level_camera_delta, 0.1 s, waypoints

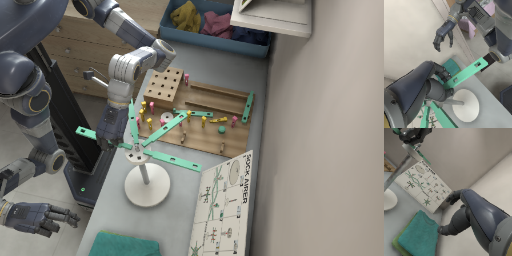R -331 847 188, 56 81 -17, 82 -57 0, 70, tips 15 4 125, 24 89 126, 6 89 125, -10 40 66, -21 39 60. L -222 792 423, -4 100 -3, 34 4 94, 16, tips 14 -31 124, 23 -63 125, 6 -62 125, -10 -43 56, -22 -42 51. Base. Camera 1893, 3 86 51, 100 -3 0

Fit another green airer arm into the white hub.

R500500501500500500501t500499500i500500500m500500500r500500499l499501499 L503500508500511500486t503478492i499510497m499512495r500500500l500500500 B501500500
